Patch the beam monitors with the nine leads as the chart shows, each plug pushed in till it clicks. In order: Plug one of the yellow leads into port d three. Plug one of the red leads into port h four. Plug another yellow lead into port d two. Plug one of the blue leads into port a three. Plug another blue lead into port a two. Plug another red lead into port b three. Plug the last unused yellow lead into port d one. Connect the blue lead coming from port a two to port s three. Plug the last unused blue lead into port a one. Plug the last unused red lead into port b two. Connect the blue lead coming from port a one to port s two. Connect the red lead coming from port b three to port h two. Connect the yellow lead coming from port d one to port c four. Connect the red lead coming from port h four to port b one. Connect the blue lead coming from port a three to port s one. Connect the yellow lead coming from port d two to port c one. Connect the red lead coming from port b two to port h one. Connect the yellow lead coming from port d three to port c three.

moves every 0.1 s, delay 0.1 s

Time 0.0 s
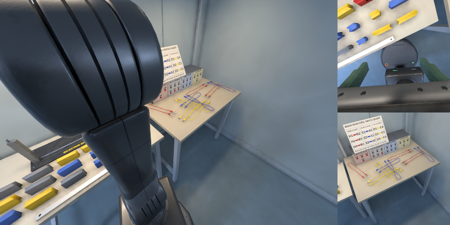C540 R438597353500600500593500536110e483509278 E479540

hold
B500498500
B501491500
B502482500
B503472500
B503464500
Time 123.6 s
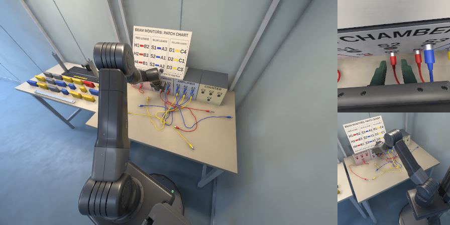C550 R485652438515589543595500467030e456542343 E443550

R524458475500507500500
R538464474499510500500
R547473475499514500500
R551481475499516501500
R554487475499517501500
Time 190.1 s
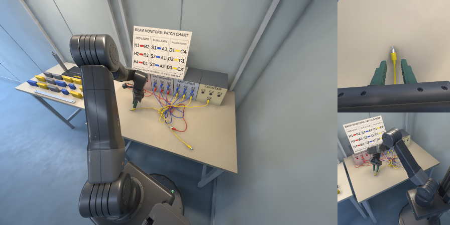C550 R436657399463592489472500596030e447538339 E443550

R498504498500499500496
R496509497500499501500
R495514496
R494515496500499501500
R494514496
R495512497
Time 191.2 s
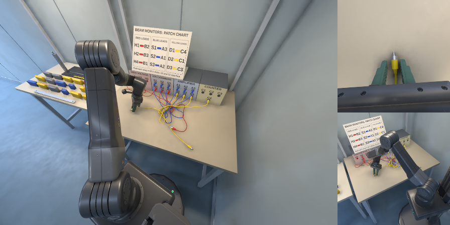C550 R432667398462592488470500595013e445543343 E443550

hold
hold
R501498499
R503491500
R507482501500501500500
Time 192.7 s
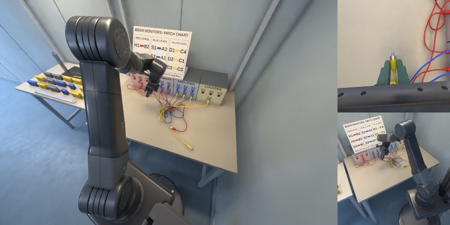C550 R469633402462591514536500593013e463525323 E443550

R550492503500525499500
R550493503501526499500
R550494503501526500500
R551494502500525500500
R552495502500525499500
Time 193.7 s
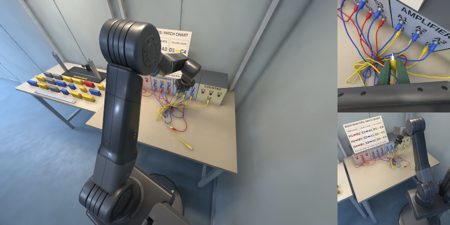C550 R525629406490591540597501522013e481527319 E443550

R551497501500526499500
R551497501501525499500
R549497502501523499500
R545501503500520500500
R535512507500515500500
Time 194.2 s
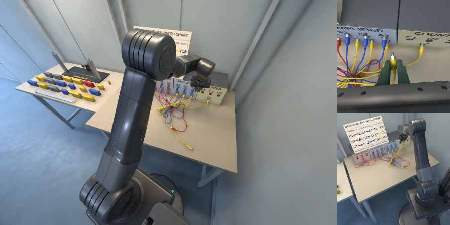C550 R553628407508591540597501478013e490533323 E443550

R525524510500510499500
R513530510500505499500
R505529507
R501522504
R500514502
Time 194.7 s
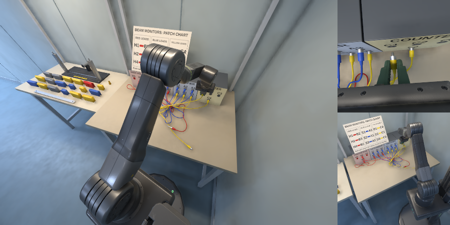C550 R560642411513591539595500468013e496543330 E443550

R499507500
hold
hold
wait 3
R498499500
hold
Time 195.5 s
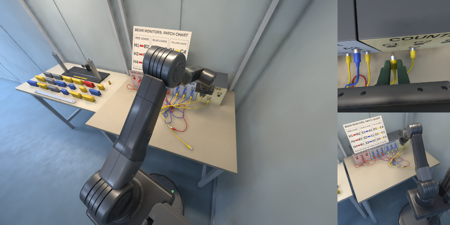C550 R561644412513591539595500469013e496544331 E443550

R498499500
hold
hold
R499499500
R500499502500501500500
R501499504
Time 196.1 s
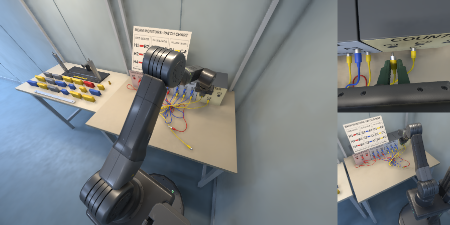C550 R560644412513591539595500468013e496544331 E443550

R501499504
R501499504
R500499505
R501499505
R501499505
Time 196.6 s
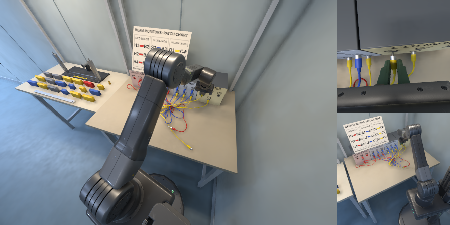C550 R561644415513592538595500468013e497547333 E443550

R501499506
R502499508
R502499509
R503499509
R502499507
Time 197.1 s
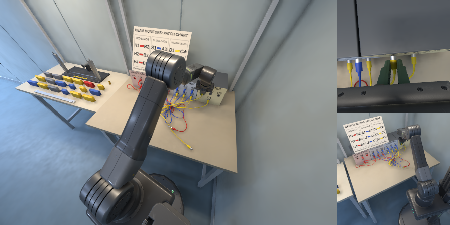C550 R562644417512592537595501468013e498549335 E443550

hold
hold
R500499503502500499500
R500499500501500499517
R499499499
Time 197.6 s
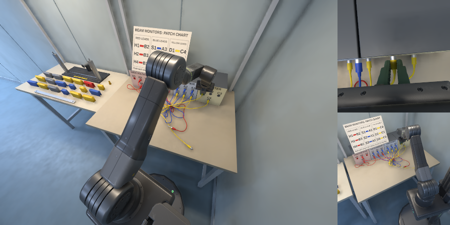C550 R562644417512592537595500468013e497549335 E443550

hold
hold
hold
hold
R499497499
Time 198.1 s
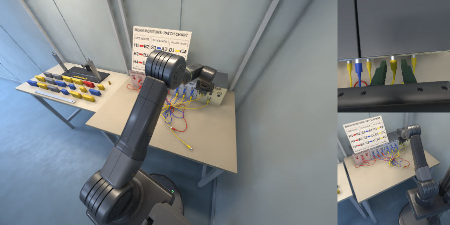C550 R562644417513592538595500468030e497548334 E443550

R497492495
R494485488
R487480476500497500500
R479480465500492500500
R474488461500484500500
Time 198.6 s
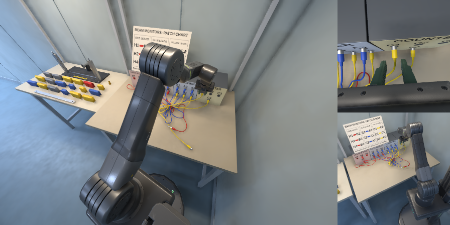C550 R557637407511592538596500473030e493537326 E443550

R471500461501476500500
R470508462501473500500
R469511463500472500500
R469512463500471500500
R470512462500471501500
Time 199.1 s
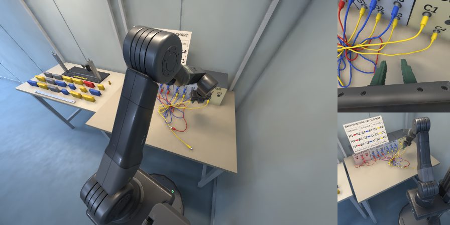C550 R541640387492591541598499522030e491528314 E443550

R469511461500472501500
R470511462500472501500
R470511462500472500500
R470512462500472500500
R470512463500473501500
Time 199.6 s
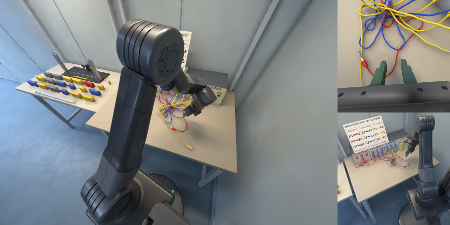C550 R525647366472591531573499568030e491524309 E443550

R472513466500475501500
R475517474500480501500
R479519482500487501500
R485517491500493500500
R490512497
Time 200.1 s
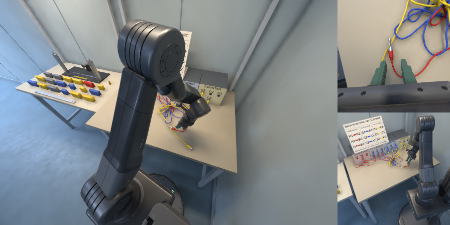C550 R513656354462590521548499588030e491525310 E443550

R495506499499499500500
hold
hold
R499500500
hold
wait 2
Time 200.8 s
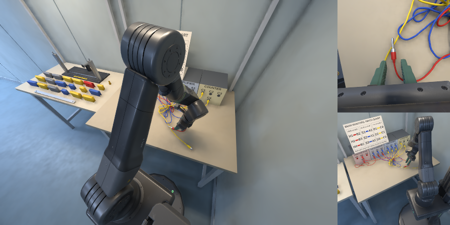C550 R512657354462590520547500588030e492526311 E443550

R499500500
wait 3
R497504501501501501491
R494509502
R493514502501500502500
R491515503502500503500
R492514503
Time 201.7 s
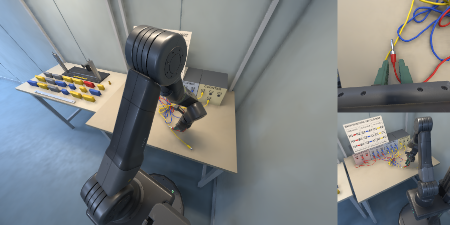C550 R510662355460589522548500588021e495530315 E443550

R493511503
R495508502
R496505501500501500479
hold
R499500500
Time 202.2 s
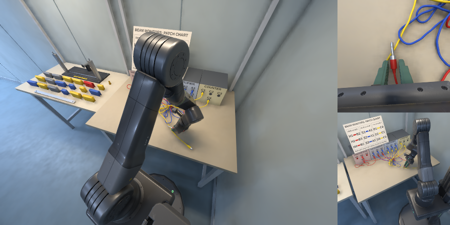C550 R507667356459588523549500587021e495532318 E443550

hold
R500498500
R501492499
R502483499
R496470505
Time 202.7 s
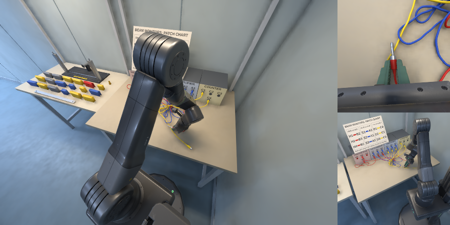C550 R508665356459588523549500587012e494530316 E443550

R489460514
R478459524500501500500
R470464531500504500500
R465470535500509500500
R464474537500514500500
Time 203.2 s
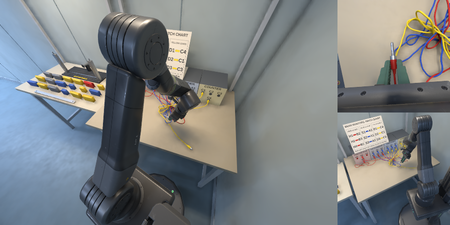C550 R498645367461589525553500585012e478520310 E443550

R463479538500518499500
R463483539500519499500
R462486539500519500500
R462488539500520500500
R462491538500520500500
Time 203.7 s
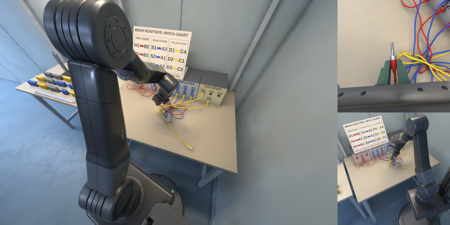C550 R478636389472589535578500562012e463517310 E443550

R462493538500520500500
R462494539500520499500
R462495539500519499500
R462496539500519500500
R462496538500520501500
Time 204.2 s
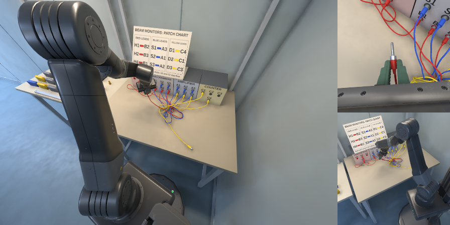C550 R458633411488590542595499530012e449521317 E443550

R462495538500520500500
R463495538499520500500
R463494538499520500500
R463494537500520500500
R464495538500519501500
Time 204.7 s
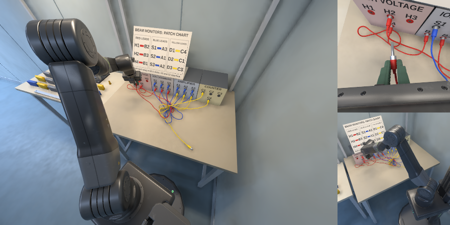C550 R437630432504591541600499493012e435531330 E443550

R467498538500517501500
R474508535500513500500
R482519529501508500500
R492526519501504501500
R498527510
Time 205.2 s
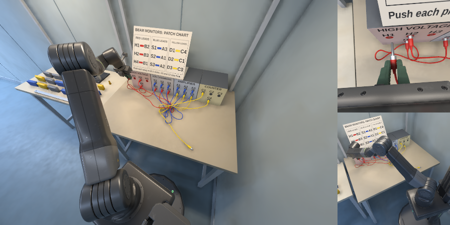C550 R423635451513591539595499469012e425549344 E443550

R501521504
R501514501
R501506499
R501501499
hold
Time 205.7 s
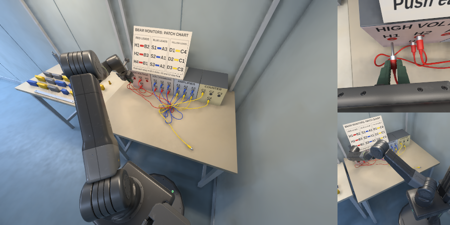C550 R423644453513591539595500468012e425553347 E443550

hold
hold
hold
R500498498
R501498497
hold
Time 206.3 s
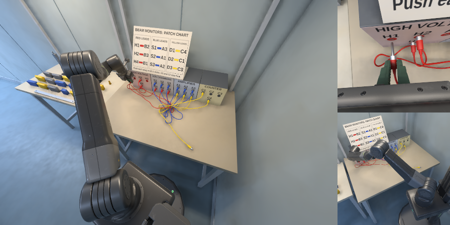C550 R423644453513591539595500468012e425552346 E443550

hold
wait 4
R500498499
R500499501501501499500
R501499502502501499500
R501499503
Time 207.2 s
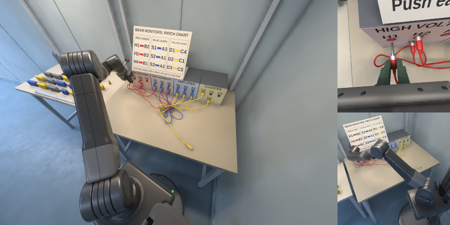C550 R423644454514591540595500468012e425553347 E443550

R502498503
R502499504
R502499504
R502499504
R503499504
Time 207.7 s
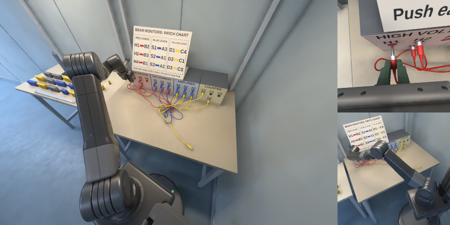C550 R424644456514590540595500468012e425555348 E443550

R503498504
R502498504
R503499505
R503499506
R503499505
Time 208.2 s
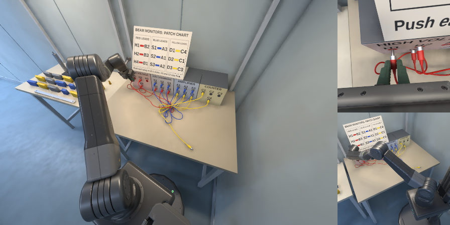C550 R425644459514591540595500468012e426557350 E443550

R503498506
R503499507
R504499509
R504499509
R504498508
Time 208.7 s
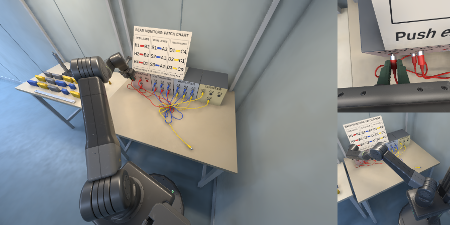C550 R426644462514591539595500468012e426560352 E443550

R503498506
hold
hold
R501498502
R500498500502500500518
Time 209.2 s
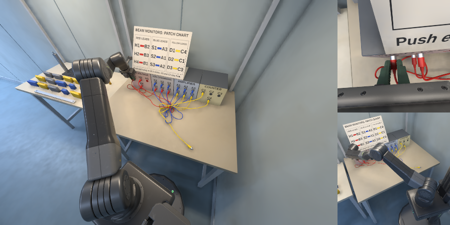C550 R426644462514591539595500468012e426561353 E443550

R500498499501500500500
hold
hold
R500498497
R499492493
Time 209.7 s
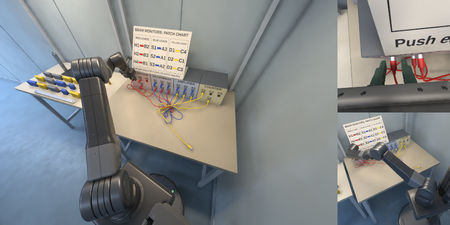C550 R426644462514591539595500468030e426560352 E443550

R501485486
R508480473500501500500
R516480460500504500500
R526486453500508500500
R532493451500513500500
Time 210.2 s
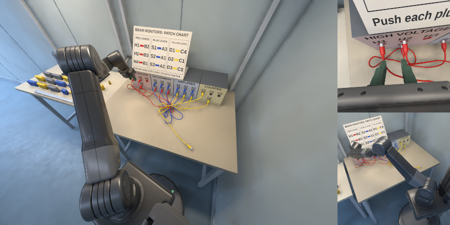C550 R432636446516591539592500462030e430543340 E443550

R536499452500518500500
R537503454500521500500
R537505455499522500500
R536505455499523500500
R537505455500523500500
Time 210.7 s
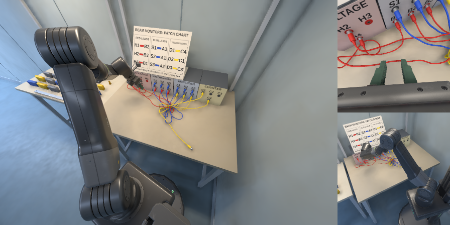C550 R452637421529591530571500430030e436530329 E443550

R537505455500523500500
R536505455499523500500
R536505455499523500500
R536506454500523500500
R536505454500522499500
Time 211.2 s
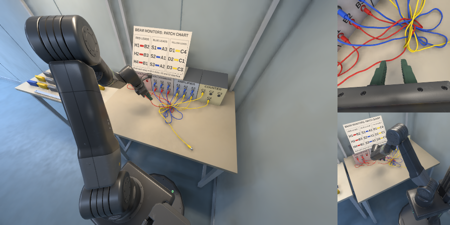C550 R472641397539591515535501406030e444524322 E443550

R535505454500522499500
R535505455500523500500
R535505455499523500500
R535505455499523500500
R534506455500522500500
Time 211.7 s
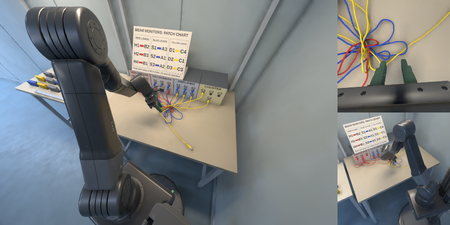C550 R492644373541591497492500400030e452521317 E443550

R534506455500522500500
R533505455500523500500
R533505455500523500500
R533507455500522499500
R533508455500521499500
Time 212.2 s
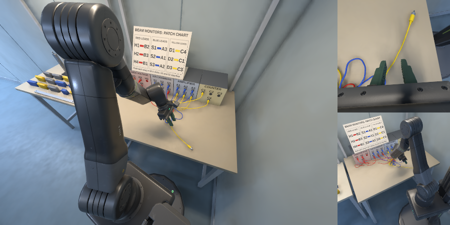C550 R510648348536591481452501413030e464519314 E443550

R532509457499519500500
R531510460499515500500
R526513466500510500500
R520514474500505499500
R513512484500502499500
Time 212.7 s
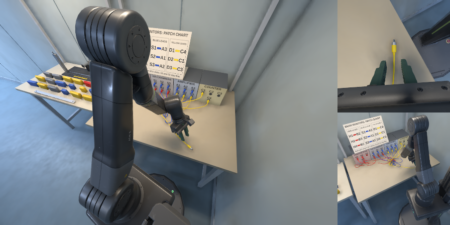C550 R526654329530591472432500427030e477521313 E443550

R506509492
R502505496
hold
hold
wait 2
R499500500
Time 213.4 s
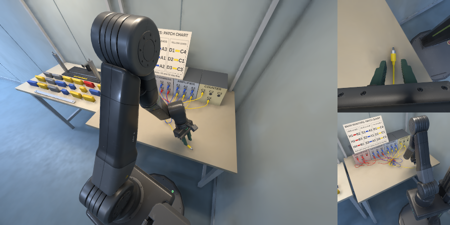C550 R528657326530591472431500427030e479523314 E443550

R499500501
hold
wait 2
R501505498500502500496
R503510496500503500500
R505514495500503501500
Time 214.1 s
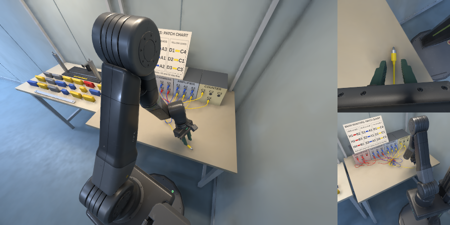C550 R528659326530591471430500429030e481524316 E443550

R506516495501503501500
R505515495
R503512496
R501508497
R501505498500500500474
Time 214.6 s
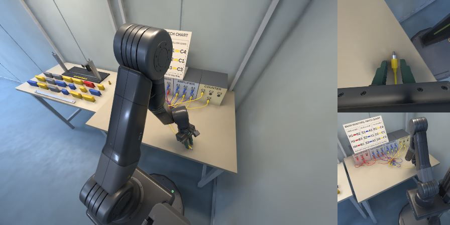C550 R531666324528592471428500431026e487529319 E443550

hold
R500501499
hold
R499500499
R498493501
R496483504
R496468509500496499500
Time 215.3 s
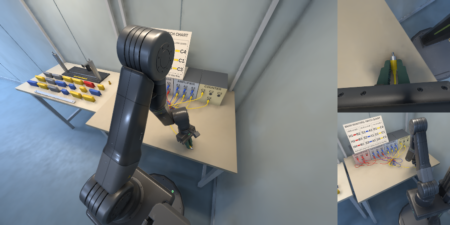C550 R531665324527592471428500431013e485527317 E443550

R498456513500491499500
R504453517500484500500
R511456520499478500500
R518463524499474500500
R523470528500473500500
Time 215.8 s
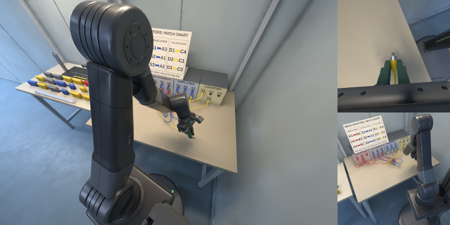C550 R534643334535591480450500414013e475516304 E443550

R527476531500473500500
R529481532500473499500
R530486533500472499500
R530489534500472499500
R531492535501473500500
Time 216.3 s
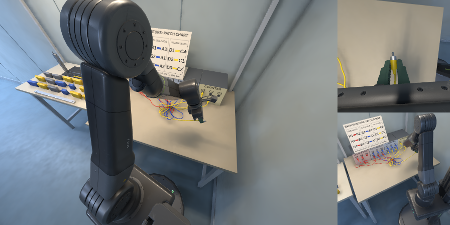C550 R550632351541591499500499400013e479517304 E443550

R530493535501473500500
R530494535500472499500
R529495536500472499500
R529496535500472500500
R528496535501472500500
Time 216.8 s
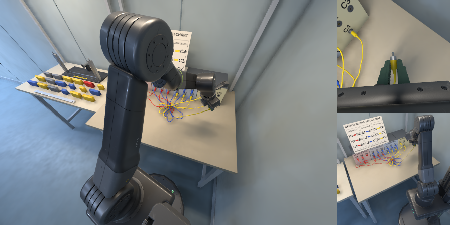C550 R566629371535591520549500413013e489524310 E443550

R527496535501472499500
R527496535500473499500
R526497536500473500500
R524500536500474500500
R519511532501478499500
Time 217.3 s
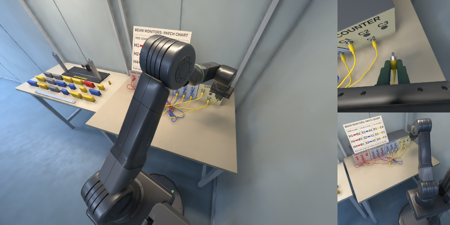C550 R582628391521591535586500449013e503539320 E443550

R513523528501484499500
R508529519501491500500
R503530511500496500500
R501523505
R499514502
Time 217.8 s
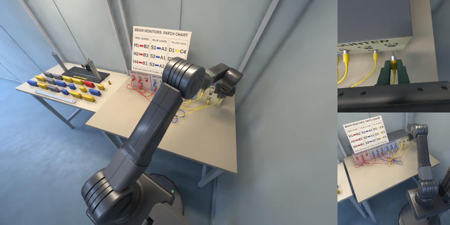C550 R587642402513591539595500468013e511553327 E443550

R499506500
hold
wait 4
R498499499
hold
hold
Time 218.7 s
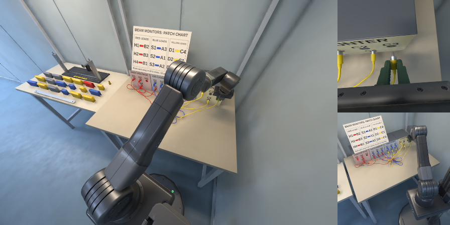C550 R588644402513591539595500468013e511553328 E443550

hold
R499498501
R499498504501500499500
R499498505
R499498505
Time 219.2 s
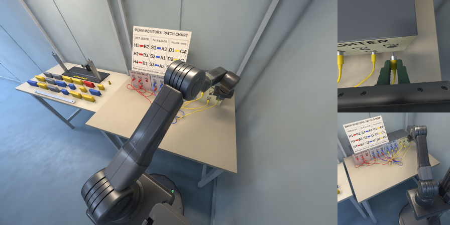C550 R588644403514591540595500468013e511554328 E443550

R500499505
R501500505
R501499505
R500499505
R501499506
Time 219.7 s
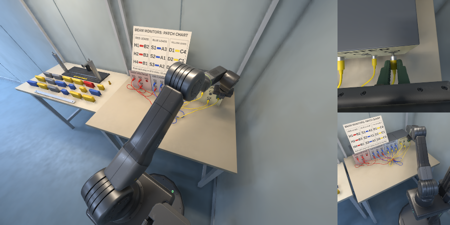C550 R589644406513591539595500468013e512556330 E443550

R501499507
R502499509
R502499510
R502499509502500499500
hold
